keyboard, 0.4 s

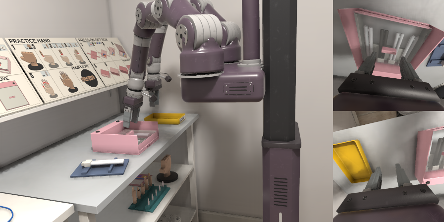R -85 280 1468, -6 100 3, -36 0 -93, 40. L -184 316 1251, -24 97 9, -36 0 -93, 66. Base. Camera 425, -2 22 98, 100 8 0

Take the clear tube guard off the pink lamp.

L> a2 f7 w1
